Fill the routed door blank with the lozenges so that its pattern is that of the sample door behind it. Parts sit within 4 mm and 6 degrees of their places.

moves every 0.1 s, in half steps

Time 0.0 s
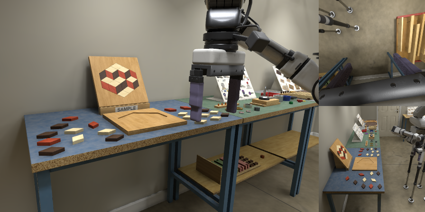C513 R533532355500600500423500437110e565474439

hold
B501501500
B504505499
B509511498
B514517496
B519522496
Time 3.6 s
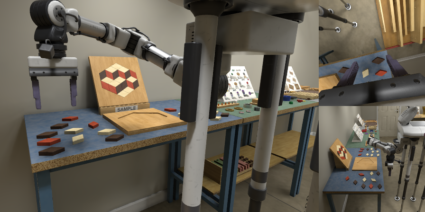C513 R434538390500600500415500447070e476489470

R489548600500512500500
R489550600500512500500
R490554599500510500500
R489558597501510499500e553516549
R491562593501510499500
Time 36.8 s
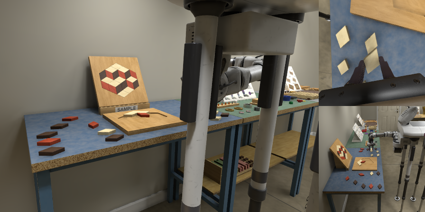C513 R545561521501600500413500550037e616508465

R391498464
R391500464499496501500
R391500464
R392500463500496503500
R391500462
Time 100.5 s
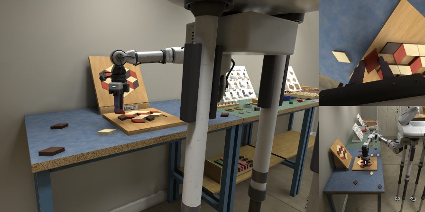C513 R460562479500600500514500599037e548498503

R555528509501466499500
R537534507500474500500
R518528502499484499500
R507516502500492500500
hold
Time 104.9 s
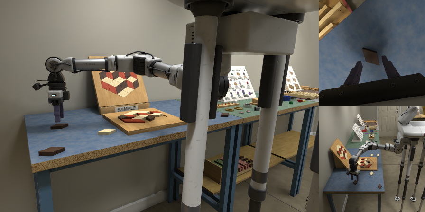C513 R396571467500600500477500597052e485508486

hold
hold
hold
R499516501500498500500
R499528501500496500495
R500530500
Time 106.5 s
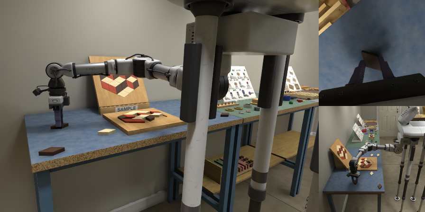C513 R396576467500600500475500597037e485511486

R504460502500498500500
R521438511500490500500
R542430521500480500500
R571442535500472500500
R592464543501470499500
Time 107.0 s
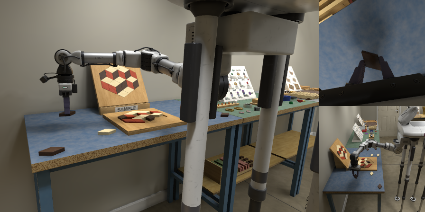C513 R407562472499600500461499592037e493504490

R603486549500470497500e597494552
R604496551499470499500e599504548
R605502552499470499500
R605502552500470500500
R605500552501470499500
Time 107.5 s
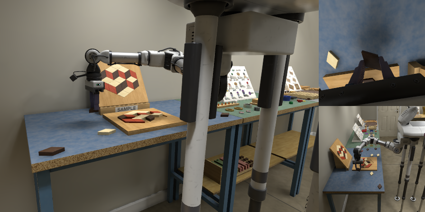C513 R433561485499600500438499579037e519503502

R605500552500470497500
R605500552499470499500
R607502551499468499500
R607502551500470500500
R603504549501470499500
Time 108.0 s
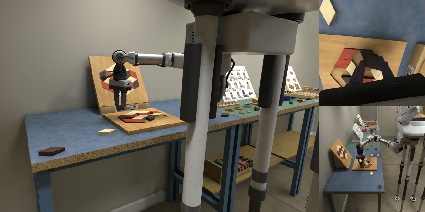C513 R459561498499600500420499560037e547505505

R596512548500472497500
R585522542499474499500
R561532531499482499500
R536534518500488500500
R515524508
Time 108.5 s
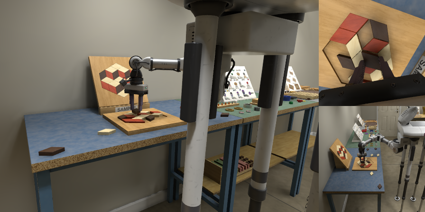C513 R475567505500600500410500544037e565509502

hold
hold
hold
R499506499
R499512499
R499518499500498500500
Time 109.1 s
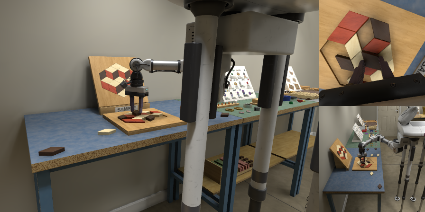C513 R476569505500600500410500544037e566510502

R500518500
R500514500
R500512500
R500504500
R500500500
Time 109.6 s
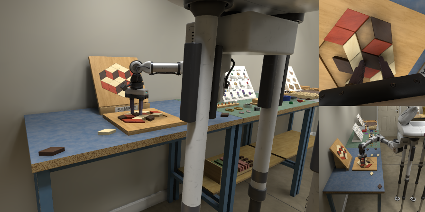C513 R476572505500600500410500544037e566512502

hold
hold
R500500500500500500515
R500500500500500500506
hold
hold
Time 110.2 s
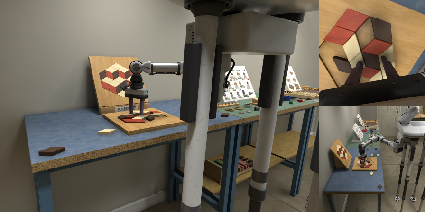C513 R476572505500600500410500544044e566512502

R500490500
R500470500
R517456509500506500509
R547456525500516500500
R575468540500524500500
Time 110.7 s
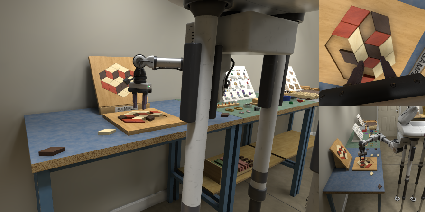C513 R481564509500600500413500550050e570508501

R591482549500528500500
R598492553500530500500
R601498556500530500500
R600500555500530500500
R600500555500528497500
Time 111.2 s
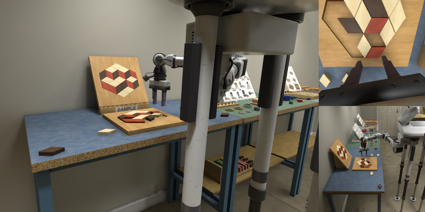C513 R506562522499600500429500570052e589508491

R600500555500528497500e555508463
R601500556500530500500
R600500555500530500500
R600500555500530500500
R600500555500528500500
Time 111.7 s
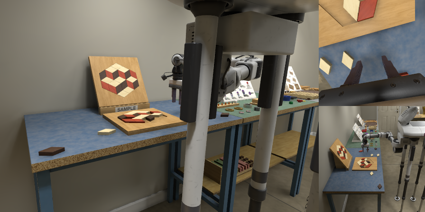C513 R531562536500600500449500586052e602509482

R600500555500528500500
R600500555501528499500
R600500555501530499500
R601502554501530499500
R601504554500530500500
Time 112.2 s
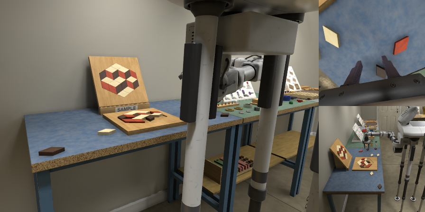C513 R557562550500600500473500596052e608510476

R594512552500528500500
R586522549500526500500
R566534537501522499500
R540540523501514499500
R518532511501508499500
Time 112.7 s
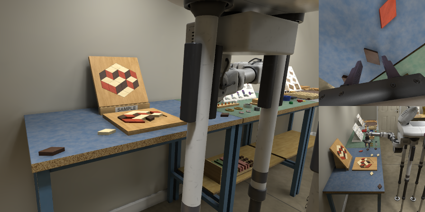C513 R574569559500600500491500600052e609513475

R506518503
hold
hold
hold
R499514501
R497528500500502500495
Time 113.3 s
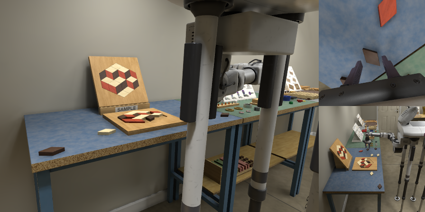C513 R574571559500600500492500600052e609515475

R499530499
R500518500
R500508500
hold
hold
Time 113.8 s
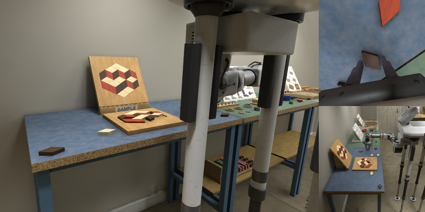C513 R574576559500600500493500600047e609517476

R500500500500500500460
R500500500500500500460
R500500500500500500490
R500500500500500500490
R500490500500500500490
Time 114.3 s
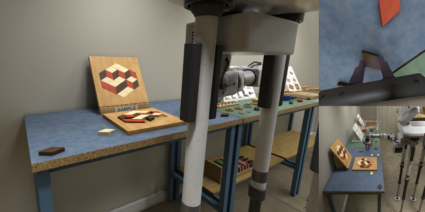C513 R574576559500600500493500600037e609517476

R500472500
R492450491500492500500
R475434479500480500500
R455436463500470500500
R434454446499466499500
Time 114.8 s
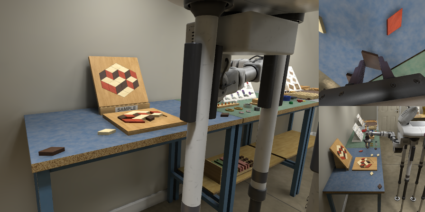C513 R568563554500600501478499598037e610511474

R420476437499464499500
R416490433499462501500
R415498431499462501500e503504497
R415500431499464501500e497508506
R412502431500464500500
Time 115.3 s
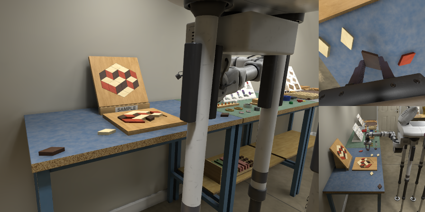C513 R546561537500600500448500586037e610509473

R414500433500464500500
R414502430499462501500
R412500431499462501500
R414502433499464501500
R414502433500464500500
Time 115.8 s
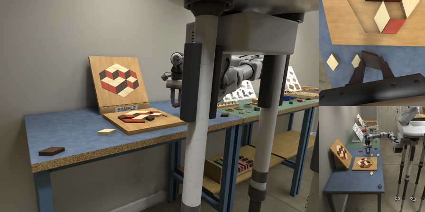C513 R524561520500600500424500565037e606509478

R421508435500466500500
R426518440500468500500
R441526454497474500500
R462532470499480501500
R481528485499488501500
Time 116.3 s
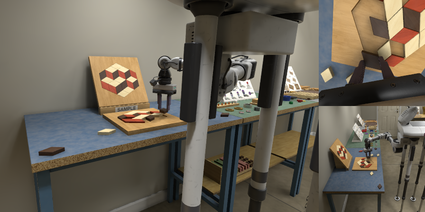C513 R510566508500600500411500545037e598510486

R495516494
hold
hold
hold
R500506500
R500512500
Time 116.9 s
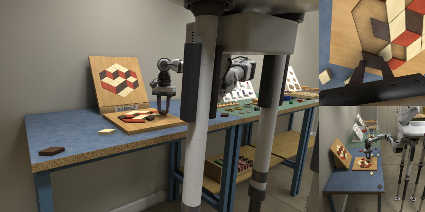C513 R509568508500600500410500544037e597511486

R500516500
R500516500
R500514500
R500510500
hold
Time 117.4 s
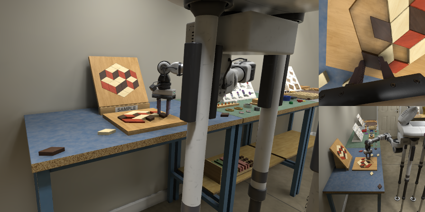C513 R509572508500600500410500544037e597513486

hold
R500500500
hold
hold
R500500500501500499514
R500500500501500499506
R500500500500500500500
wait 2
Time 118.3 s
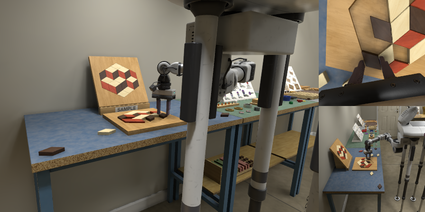C513 R509572508500600500410500544047e597513487

hold
hold
hold
R500490500
R500472500
R518458505500506500509
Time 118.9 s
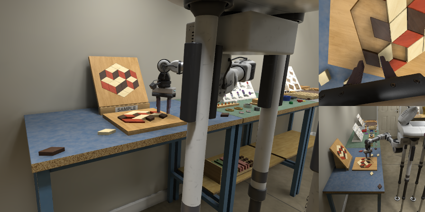C513 R509568508500600500410500544043e597512486

R552456515500518500500
R584466526500530500500
R603480532500536500500
R609492535500536500500
R612498536500536500500
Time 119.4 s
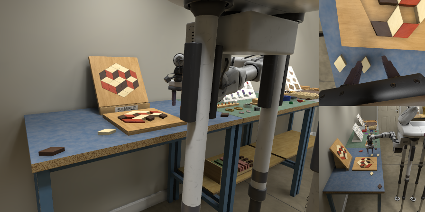C513 R532562515500600500425500566052e610509473

R612500536500536500500
R612502536500536500500
R612502536499536499500
R612500536499536499500
R612498536501534499500
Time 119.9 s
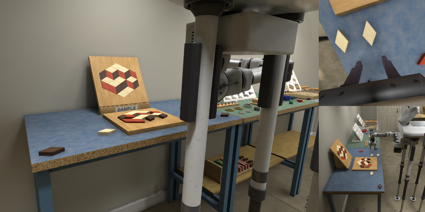C513 R560562524500600499450500586052e620510458

R612500536501534499500e523508457
R610502534501536499500e515510469
R612504536500536500500
R606510533500534500500
R598522529500532500500
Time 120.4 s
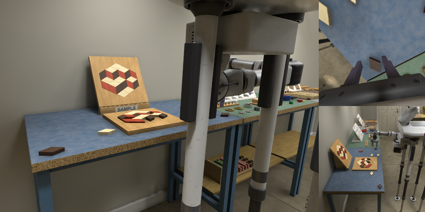C513 R588564532499600500478500598052e624512450

R574534524501528499500
R547540516501520499500
R522534507500510497500
hold
R500504503500500500500
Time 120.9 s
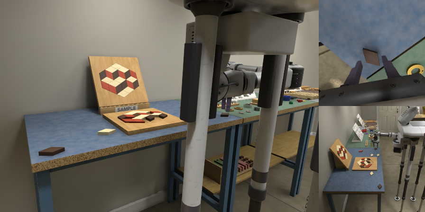C513 R597571535500600500490500599052e625515449

R499500501
hold
hold
hold
R499514499
R499528499500500500495
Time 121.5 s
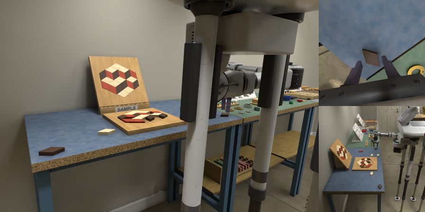C513 R597572535500600500490500599052e625516449

R499528499
R500518500
hold
hold
hold
